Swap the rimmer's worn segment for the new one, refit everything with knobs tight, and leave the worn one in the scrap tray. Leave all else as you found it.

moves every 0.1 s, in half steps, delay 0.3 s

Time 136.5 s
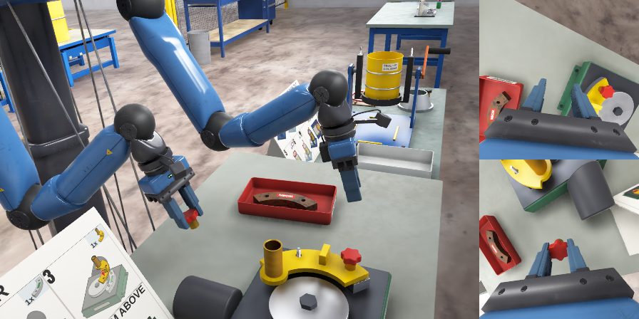C527 R471625430534594497437521425032e389615438 L558621441524596487478493403050e485602491

R597476477500500506500 L511498538496492499500
R597496475501500515500
R588516476502500522500
R574534481503500527500
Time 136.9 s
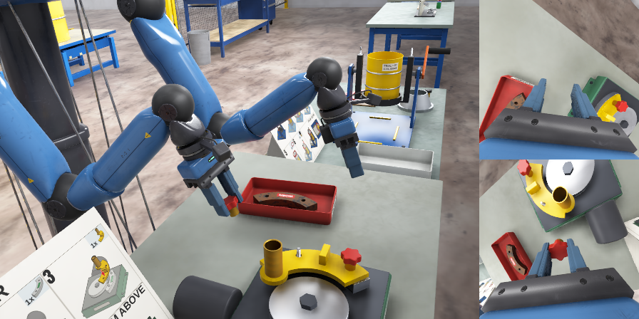C527 R493615425537593496438521425032e411608435 L563619462530594486493487401050e484606500

R561544485504500529500 L500498500
R550544487505500527500
R538542489503500525500
R528542494501500520500
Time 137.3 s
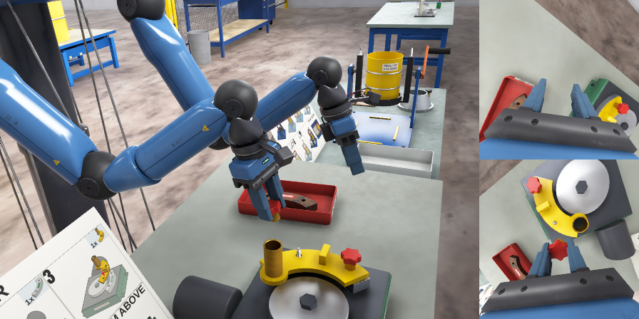C527 R515617420521598497435512425032e431594431 L564619465531594486496486401050e484606501

R514538497500500511500
R503528499
R497514501
R497504501
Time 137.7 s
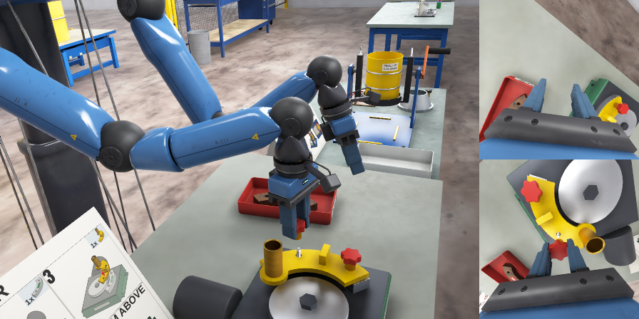C527 R524626417501600500434501425032e445578429 L564619465531594486496487401050e484606501

hold
hold
R499506502
R499512502501500503500
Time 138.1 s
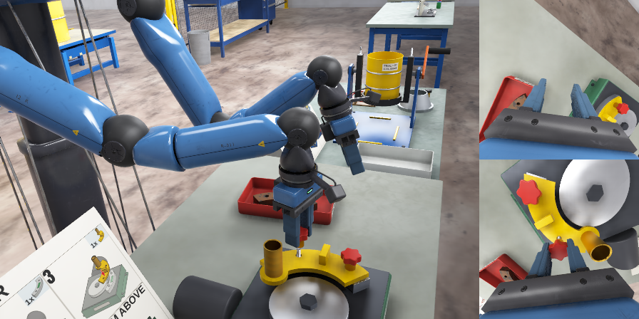C527 R525630417500600500434500425032e446577429 L564619465531594486496487401050e484606501

R497518501
R500518500
R500518500
R500514500
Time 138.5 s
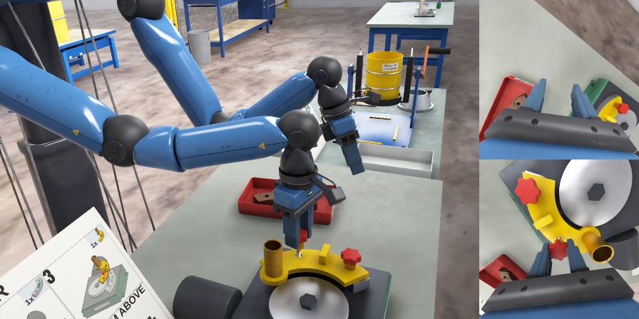C527 R525632417499600500434500425032e446576429 L564619465531594486496487401050e484606501

R500508500
hold
R500504500
hold
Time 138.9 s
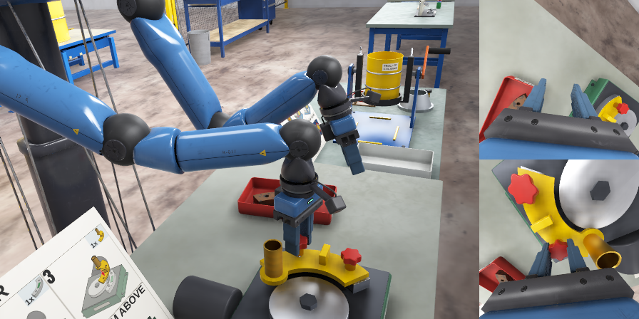C527 R525635417499600500434500425032e446576428 L564619465531594486496487401050e484606501

R500504500500508500500
R500504500500548500500
R500504500500590500500
R500504500498610499500
R500504500498614499500
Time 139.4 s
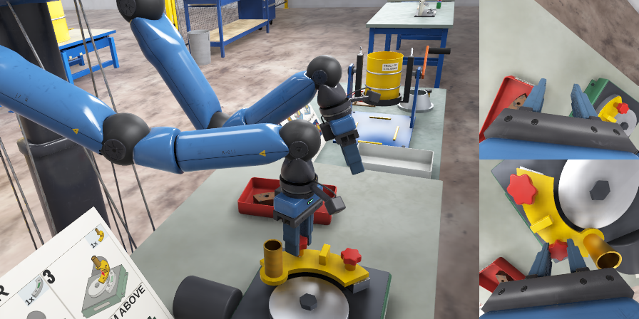C527 R525635417499600500432500427032e446576428 L564619465531594486496487401050e484606501

R498504499500614500500
R498504499499614502500
R498504499499614502500 L500500500
R497504501499614502500
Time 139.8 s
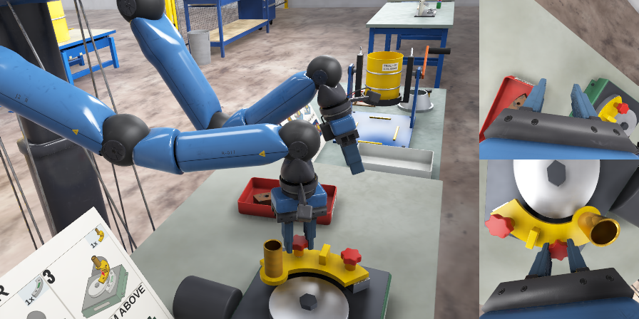C527 R525635417500600501400500493032e446576428 L564619465531594486496487401050e484606501

R497504501499614502500
R497504501499614502500
R497504501499614502500
R497504501499614502500
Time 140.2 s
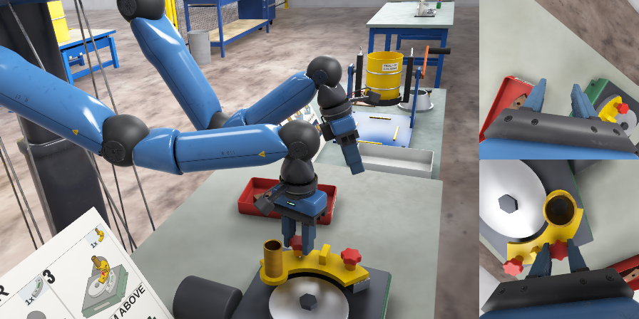C527 R525635417500600501423500564032e446576428 L564619465531594486496486401050e484606501

R497504501499614502500
R497504501501614503500
R497504501501614503500
R497504503501614503500
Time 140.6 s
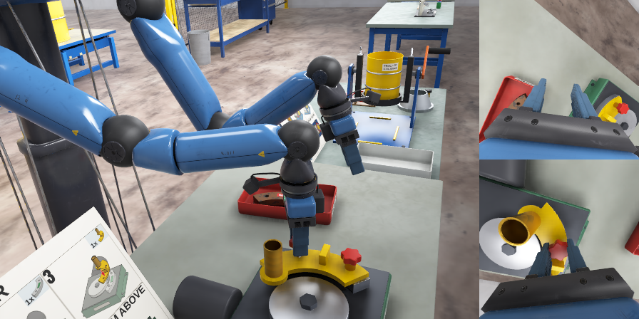C527 R525636417501600500509500600032e446577428 L564619465531594486496487401050e484606501

R497504503501614503500
R497504503501614503500
R497504503502614501500
R497504503502614501500
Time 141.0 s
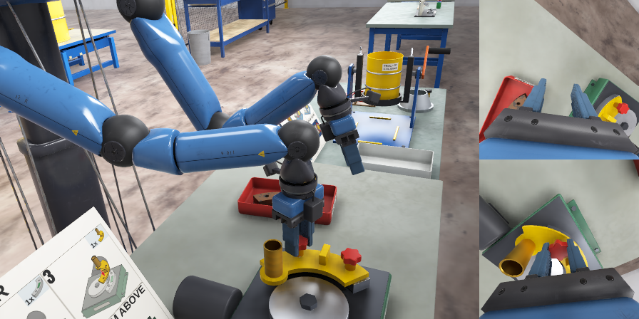C527 R525636417500600500581500558032e446577428 L564619465531594486496487401050e484606501

R499504504502614501500
R499504504502614501500
R499504502502614501500
R499504502502606501514
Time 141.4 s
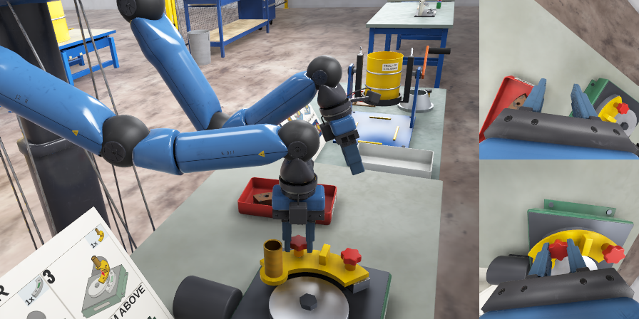C527 R525636417500600500597500476032e446577428 L564619465531594486496487401050e484606501

R499504502502566501512
hold
R499504502500504500500
hold
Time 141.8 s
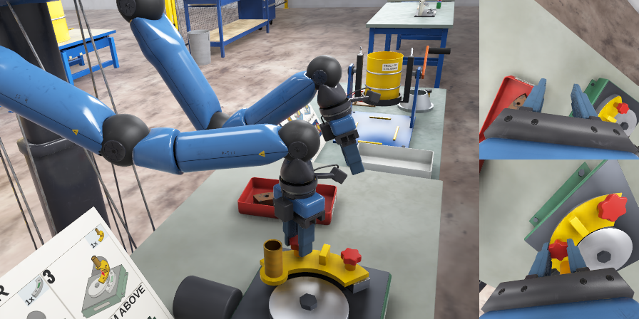C527 R525636417500600500547500412032e446576428 L564619465531594486496487401050e484606501

hold
hold
hold
hold
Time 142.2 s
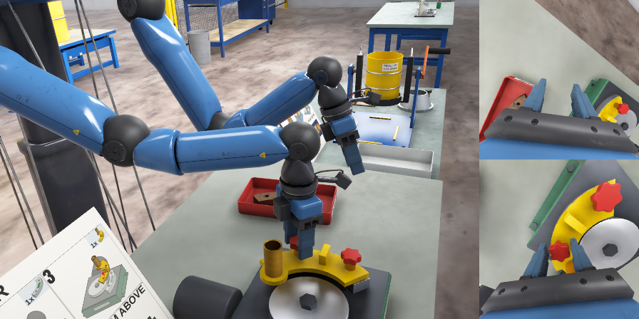C527 R525636417499600500538500408044e446577429 L564619465531594486496487401050e484606501

R500500500500452500500
R500498500502404501500
R500498500502388501500
R500498500501386498500
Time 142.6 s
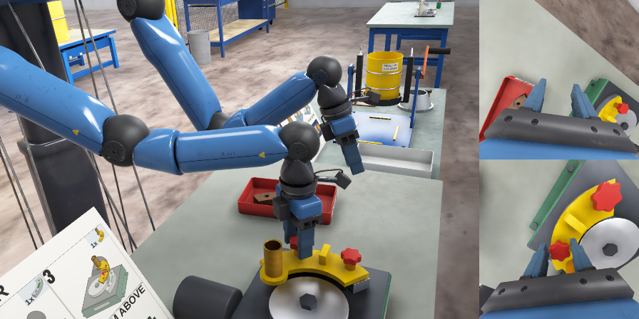C527 R525636417500600500538500408044e446577429 L564619465531594486496487401050e484606501

R500500500501386498500
R499500502500386500500
R500498500500386500500
R500498500500386500500
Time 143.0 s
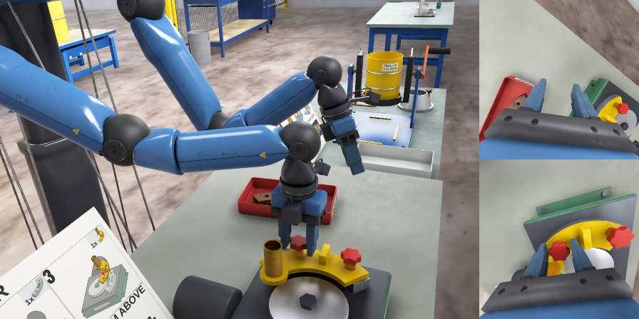C527 R525636417500600500593500462044e446576428 L564619465531594486496487401050e484606501

R498500499500386500500
R497500501500386500500
R500500500502386501500
R500498500502386501500
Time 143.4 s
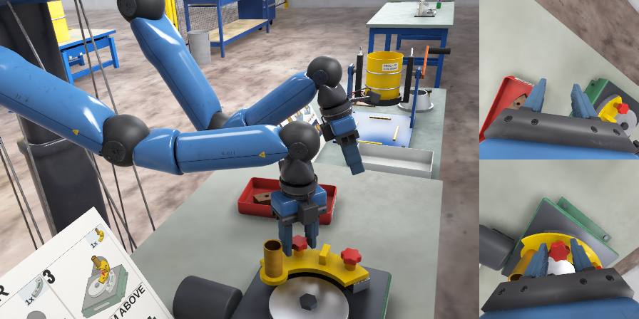C527 R525636417500600500588500547044e446576428 L564619465531594486496487401050e484606501

R500498500500386500500
R500500500500386500500
R500500500500386500500
R500498500501386498500
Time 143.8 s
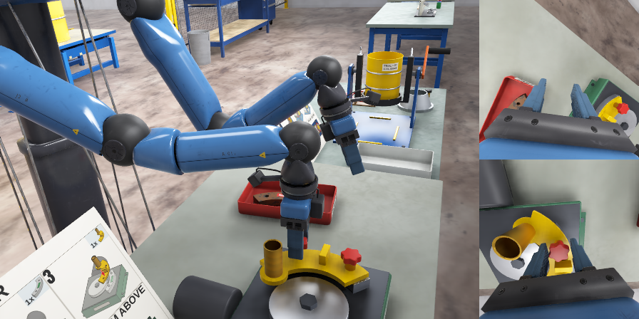C527 R525636417499600501521499598044e446576428 L564619465531594486496487401050e484606501

R497498501501386498500
R498500499500386500500
R500500500500386500500
R500498500500386500500
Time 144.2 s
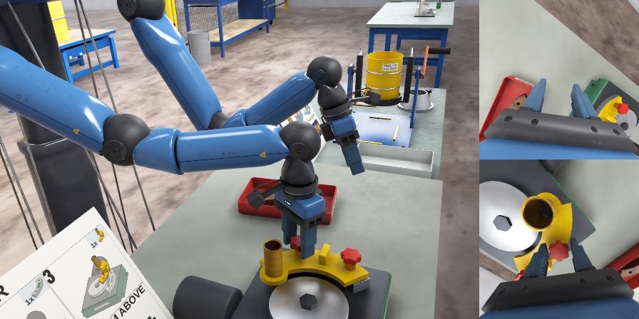C527 R525636417500600500438500579044e446576428 L564619465531594486496487401050e484606501

R499498502500386500500
R499500502500386500500
R500500500500386500500
R500498500500394500478
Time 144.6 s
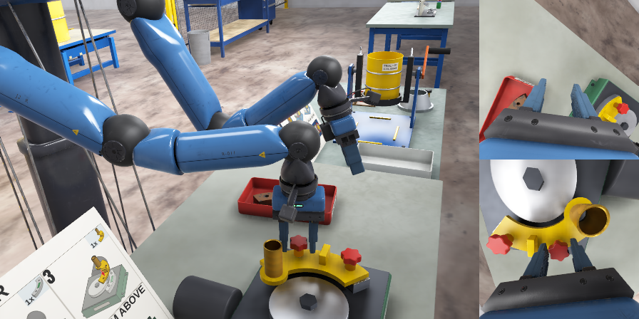C527 R525636417500600500400500504044e446576428 L564619465531594486496487401050e484606501

R500498500500434500500
hold
hold
hold
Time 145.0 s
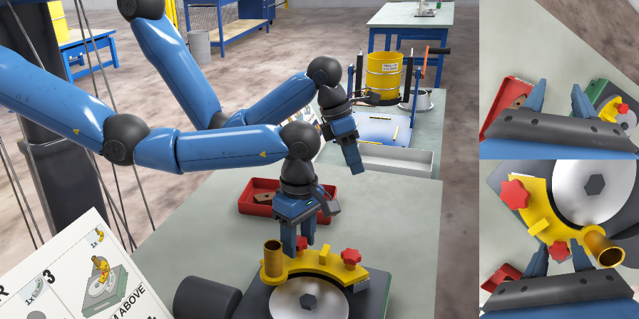C527 R525636417499600500431499427044e446576429 L564619465531594486496487401050e484606501

R500500500503500499500
R500500500503508499500
R500500500500548500500
R500500500500592500500
